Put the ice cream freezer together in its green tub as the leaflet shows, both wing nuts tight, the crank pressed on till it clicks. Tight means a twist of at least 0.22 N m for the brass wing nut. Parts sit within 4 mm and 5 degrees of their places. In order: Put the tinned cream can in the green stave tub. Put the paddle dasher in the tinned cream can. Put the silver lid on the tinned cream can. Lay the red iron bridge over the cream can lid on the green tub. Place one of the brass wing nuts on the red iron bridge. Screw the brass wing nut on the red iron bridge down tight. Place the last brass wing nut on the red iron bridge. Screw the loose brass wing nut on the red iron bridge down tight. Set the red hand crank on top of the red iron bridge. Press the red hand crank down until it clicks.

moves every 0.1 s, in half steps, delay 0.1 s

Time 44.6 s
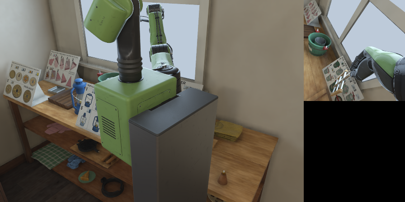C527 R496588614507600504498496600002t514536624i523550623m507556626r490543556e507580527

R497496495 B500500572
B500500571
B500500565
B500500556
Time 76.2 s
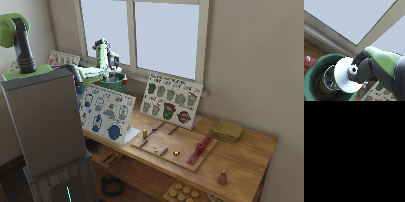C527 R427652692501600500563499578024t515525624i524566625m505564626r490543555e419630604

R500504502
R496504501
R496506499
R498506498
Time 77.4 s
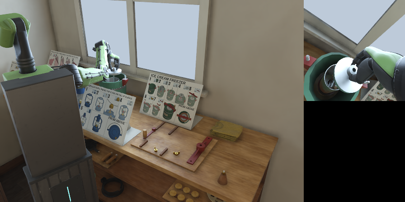C527 R426655692501600500564499577024t514525624i524566625m505564626r490543555e419631604

R491508504500496500500
R489508506500496500500
R489508506500494500500
R491508506500494500500
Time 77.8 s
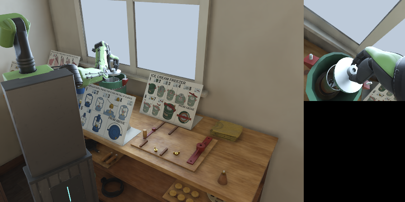C527 R425657694501600500561500579024t514525624i524566625m505564626r490543555e418631604

R491508506
R489508506500496500500
R489508504500496500500
R491510504500496500500
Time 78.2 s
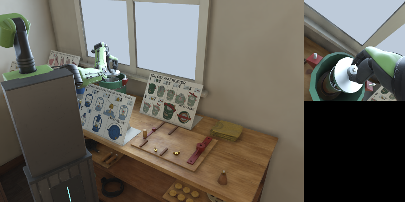C527 R423659695501600499558500581024t514525624i524566625m505564626r490543555e416632604

R495514503
R498514502
R500510500
R500502498
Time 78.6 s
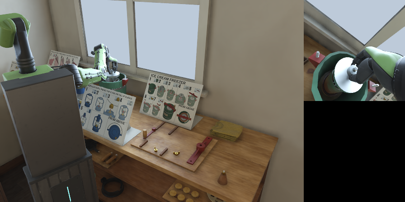C527 R422662695501600499557500582024t514525624i524566625m505564626r490543555e415632604

hold
hold
hold
hold
R500514500502502500500
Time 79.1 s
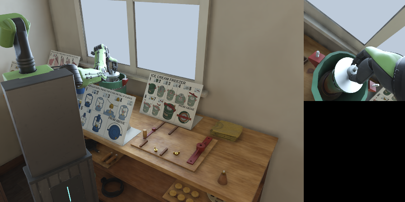C527 R422662695501600499557500582024t514525624i524566625m505564626r490543555e415632604

R500530500t505534487m500484493
R498538500500502500500
R498536500
R500530498
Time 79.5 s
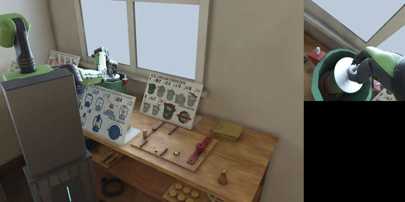C527 R422668695501600500559499581024t515525624i524566625m506564626r490543555e415635603

R500522498
R498516500
R498516500
hold
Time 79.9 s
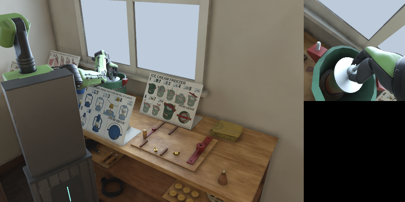C527 R422673695501600500559499581024t515525624i524566625m506564626r490543555e415636602

R500504498
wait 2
Rt501518495i498489497m500492497
Rt500499500i500499500m500499500
Rt500498500i500501500m500501500
Rt500498500i500503500m500503500
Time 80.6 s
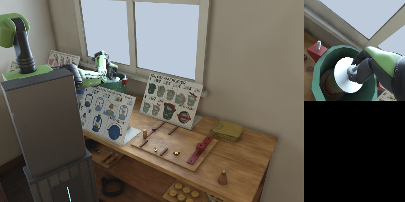C527 R422673695501600500559499581026t515524624i524566625m506565626r490543555e415637602

Rt500498500i500504500m500504500
Rt500494500i500508500m500509500r500499502
Rt500487500i500513500m500514500r500499505
Rt501487500i500512500m500511500r500499505
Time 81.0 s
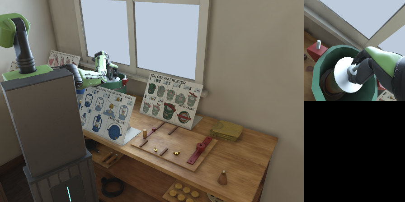C527 R422673695501600500559499581033t515522624i524571625m506569626r490543556e415637602

Rt501489500i500510500m500508500r500499505
Ri500506500m500505500r500499505
Rt500502500r500499505
Rt500505500i500499500m500502500r500499504
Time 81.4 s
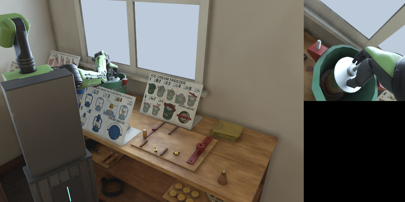C527 R422673695501600500559499581059t515508624i524584626m506580625r490541562e415637602

Rt500511500i500496500m500496499r500499501
Rt501522497i499490499m500489498r500500498
Rt502532493i499485498m500484496r500500497
Rt500495500i500499500m500503501r500500501
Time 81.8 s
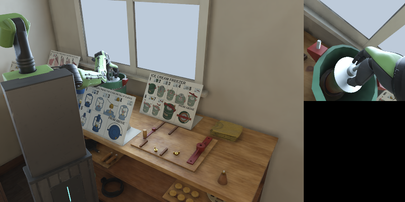C527 R422673695501600500559500581046t515518624i524581625m506578624r490540565e415637602

Rt499485502i501505501
Rt499479502i501508501m500511502
Rt499488501i500506501m500504501
R500486500t499492500i500501500
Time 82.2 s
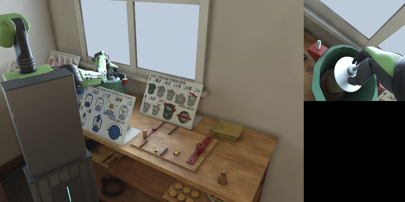C527 R422673695501600500559499581050t515515624i524580626m506580625r490540566e415637602

R500448500500498500500t500497500m500499500
R500414500500496500500t500503500
R500398498500494500500t500505500i500499500
R505400495502496502500t500505500
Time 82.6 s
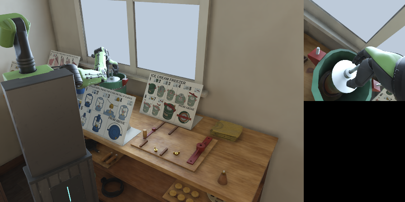C527 R422664696501600500558499582057t515508624i524581626m506581626r490540566e415634603

R513406486501504504500
R523426476499516506500
R532458464494524507500
R530484465493526507500
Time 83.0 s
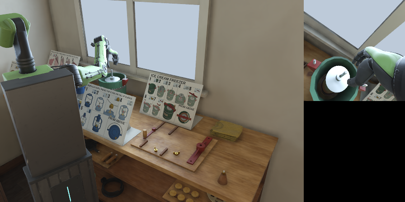C527 R424645693499600500560501580052t515513624i524580626m506581625r490540566e417626605

R517498479495516505500
hold
hold
hold
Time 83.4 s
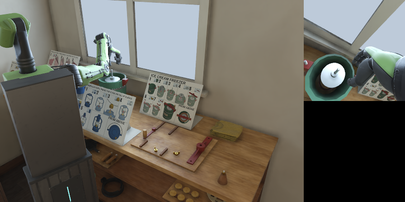C527 R428643688495600497569505572052t515513624i524580626m506581625r490540566e420625605

hold
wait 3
B499500498
B497500491
R500500498500500500500 B493500480
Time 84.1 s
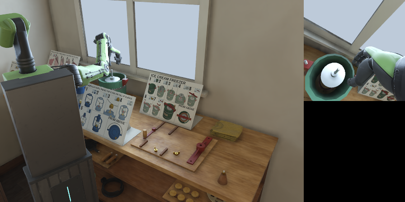C527 R428643688495600497569506572052t515513624i524580626m506581625r490540566e420625605

R505500497 B489500467
B485501455
R507496497 B482501444
B479501436
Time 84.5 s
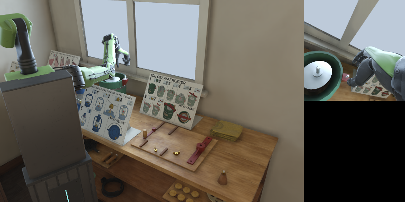C527 R448643680495600497575505565052t515513624i524580626m506581625r490540566e432626597

R500498498 B477502430
B475502424
R503498496 B474502422
B474502421
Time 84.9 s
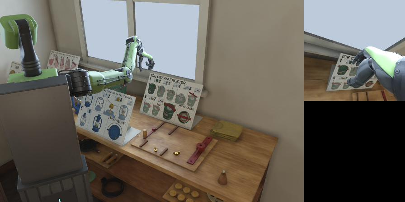C527 R492643653495600498587506549052t515513624i524580626m506581625r490540566e459625576

B474502422
B475502425
B476502429
R496500499 B478502436
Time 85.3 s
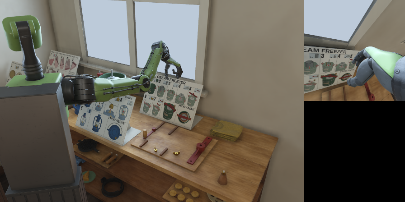C527 R533643613494600499596506528052t515513624i524580626m506581625r490540566e483625545

R496500501 B481501445
B485501455
B489501465
R497502504 B492501476
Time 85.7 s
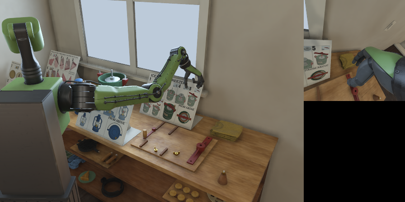C527 R556643578494600501599506511052t515513624i524580626m506581625r490540566e496625520

R497502504 B496501489
R495502503
hold
hold
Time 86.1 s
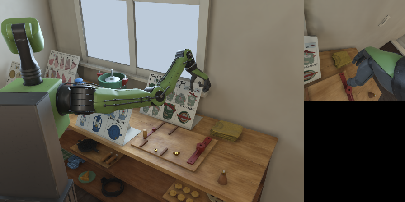C527 R561643569494600501600506507052t515513624i524580626m506581625r490540566e499625513

hold
R500498498
hold
hold
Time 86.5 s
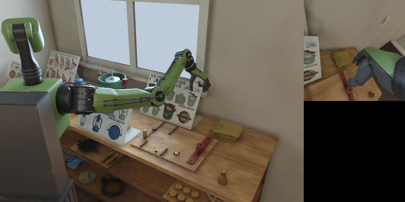C527 R561643569494600501600506507052t515513624i524580626m506581625r490540566e499626513

hold
hold
R505532487500514502500t500498500i500503500m500503500 B500500500
R510564473497528505500t500490500i500510500m500510500
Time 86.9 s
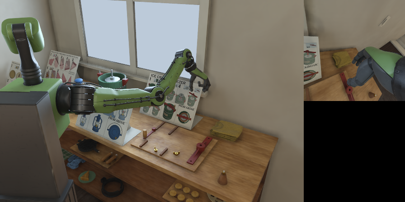C527 R561643569494600501600506507052t515513624i524580626m506581625r490540566e499626513

R512580464497534505500i500510500
R510580463497534504500
R506580460495534503500
R504580458496534501500
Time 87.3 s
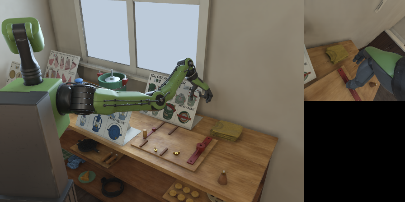C527 R563658563491600501598509485071t515504624i524590626m506590625r490540566e499631510

R504580458496536499500
R503580456496536499500
R501580455496534497500
R501582453497534495500
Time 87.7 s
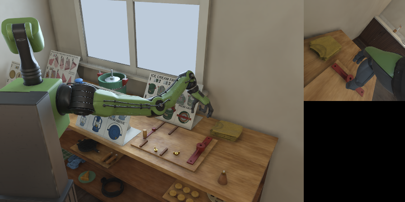C527 R564675554491600501591509460072t515503624i524590626m506590625r490540566e499637506

R500584451497534493500
R496582450497534493500
R494584448498534491500
R494578450498530489500
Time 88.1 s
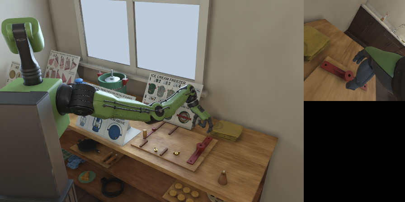C527 R564693544495600500579504438072t515503624i524590626m506590625r490540566e498643502

R497548467499518494500
R498516487
hold
R498498502500500500500
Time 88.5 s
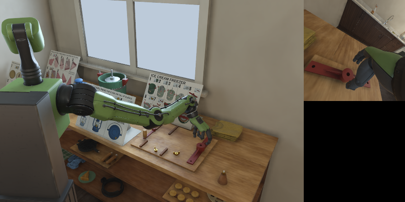C527 R564704537500600500569500428072t515503624i524590626m506590625r490540566e496647500

hold
R500504500500498500500
R500522500500492500500
R498542500498486500500
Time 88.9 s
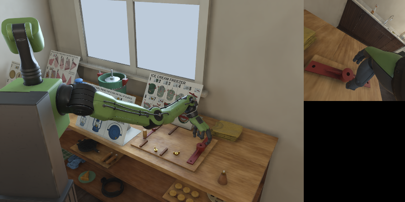C527 R564704537500600500569500428072t515503624i524590626m506590625r490540566e496647500

R498548500500484500500
R498542500500486498500
R500532500500488498500
R500524500500490500500
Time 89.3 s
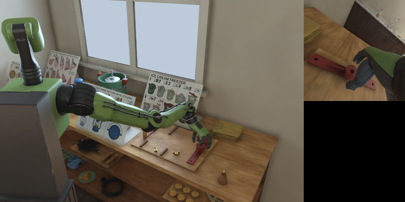C527 R564713537500600500576500435072t515503624i524590626m506590625r490540566e495651499

R500512500
R500504502
hold
hold
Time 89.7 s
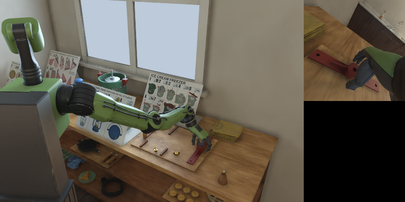C527 R564716537500600500579500439072t515503624i524590626m506590625r490540566e494652498

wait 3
R500498502
hold
hold
R500498500500500500500
hold
Rt500505500i500496500m500495500
R500500500
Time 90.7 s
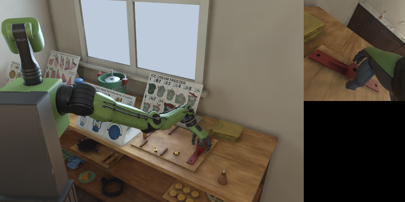C527 R564716537500600500579500439072t515503624i524590626m506590625r490540566e494652499

Rt500505500m500495500
Rt500505500i500496500m500495500
Rt500504500i500496500m500495500
Rt500504500i500496500m500495500
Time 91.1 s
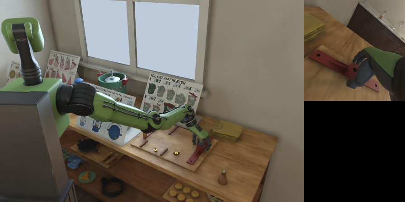C527 R564716537500600500579500439060t515509624i524585626m506584625r490540566e494652499

Rt500504500i500496500m500495500
Rt500504500i500495500m500495500
Rt500504500m500495500
Rt500504500i500495500m500495500
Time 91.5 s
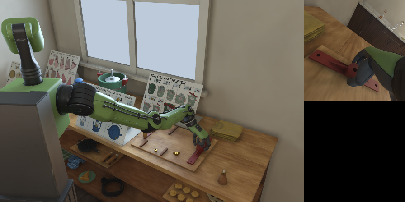C527 R564716537500600500579500439050t515514624i524580626m506577625r490540566e494652499

Rt500504500i500495500m500495500
Rt500504500i500494500m500499500
Rt500504500i500494500
Rt500501500i500499500m500498500
Rt501514497i499493498m500491497r500500499
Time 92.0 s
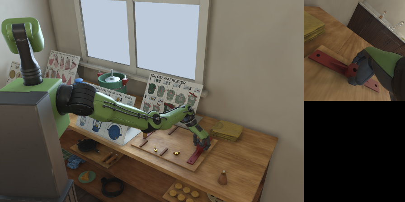C527 R564716537500600500579500439042t515517625i524574626m506575626r490540566e494652499

Rt502528493i498486497m500484495r500500497
Rt503538487i498480494m500480492
Ri498481495r500500497
Rt503537487i498480495m499479493r500500497
hold
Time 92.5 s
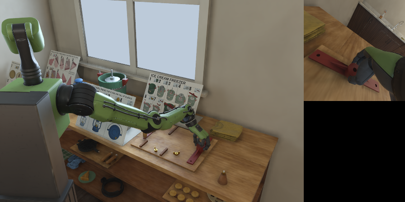C527 R564716537500600500579500439038t516520624i524573625m507574625r490540563e494652499

Rr500500497
Rr500500497
hold
R500476502500508500500r500501497
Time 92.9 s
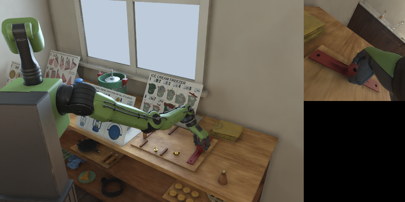C527 R564716537500600500579500439038t516520624i524573625m506573625r490541559e494652499

R501434504500520500500
R509394516
R512374531502494500500t503537487r500501499
R514378544502474502500
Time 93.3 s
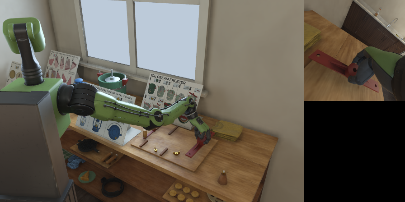C527 R565703539500600500574500433038t515520624i524573626m505573626r490541557e496648500

R514390550502464502500
R510402549502460502500
R508406549502460502500
R505406548502460500500
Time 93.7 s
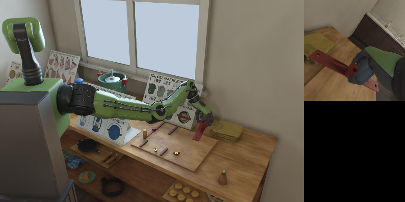C527 R568682550497600500589503454038t515520624i524573626m505573626r490542556e499641502

R499406547500460498500
R494406548500460498500
R490402549502460500500
R486398550502460502500
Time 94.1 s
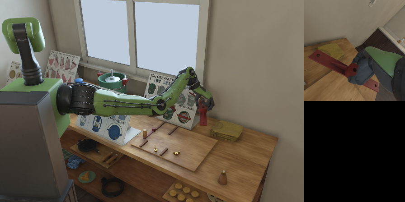C527 R568664560497600500598503482038t515520624i524573626m505573626r490542556e500635506

R478394549502460502500
R472392545504462503500
R467390542505466505500
R471412531505474505500
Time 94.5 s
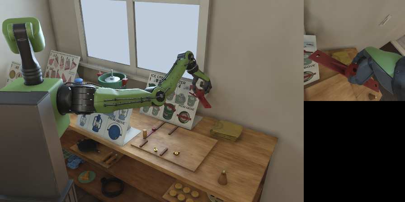C527 R563643570494600501599506510038t515520624i524573626m505573626r490542556e499625513

R483452515
hold
R500494498500500500500
hold
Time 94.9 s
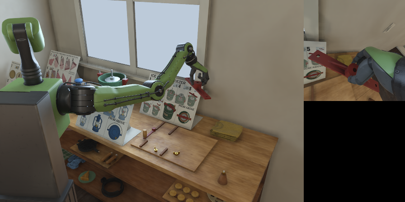C527 R560635573492600502598507519038t515520624i524573626m505573626r490542556e498619516

hold
B501500503
B504500511
B508500523
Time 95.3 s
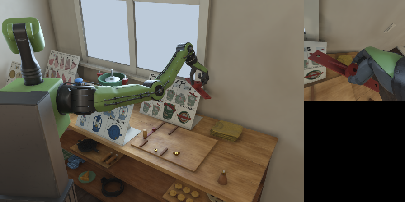C527 R560635574492600502598507520038t515520624i524573626m505573626r490542556e498619517

R493494503 B512500536
B516501548
R491494502 B519501558
R492492500 B522501565
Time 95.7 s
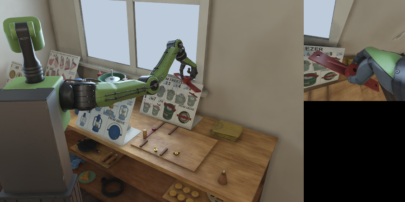C527 R545635599492600501595507531038t515520624i524573626m505573626r490542556e491619532

B524502570
R495492497 B525502576
B526502579
B527502579
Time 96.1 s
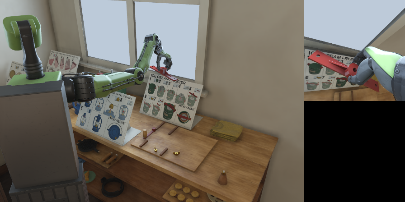C527 R509636640492600499586507550038t515520624i524573626m505573626r490542556e472619561

B526502577
B525502574
R499490494500500500500 B523502569
Rt502537487i497480494r500501500 B521501561
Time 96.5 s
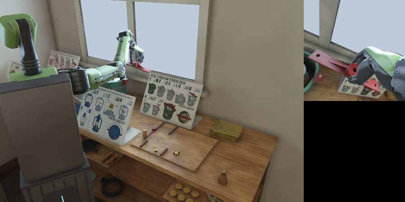C527 R464636673493600497573507568038t515520624i524573626m505573626r490542556e445620589

R499490494 B517501551
B514501542
R504490493 B510501532
R504490493 B506501519
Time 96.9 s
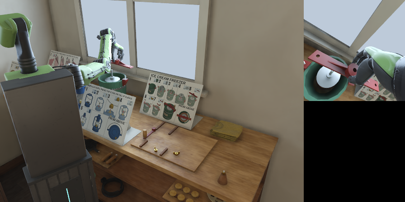C527 R431636689493600496562508578038t514520624i524572625m505573626r490543556e423619604

R506490493
R507490493
hold
hold
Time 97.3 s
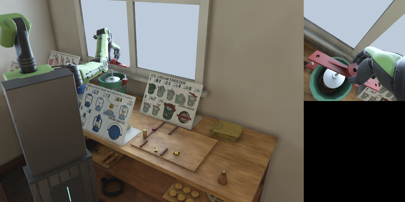C527 R427635690493600496561507579038t514520624i524572625m505573626r490543556e418619607

hold
R497492495
hold
hold
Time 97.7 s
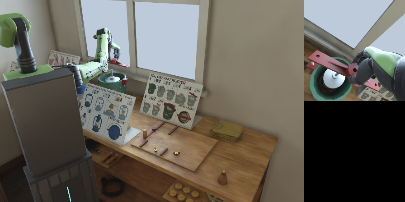C527 R427635691493600496560508579038t514520624i524572625m505573626r490543556e418619607

hold
hold
R491510516508500500500 B500500500
R487528536516500499500
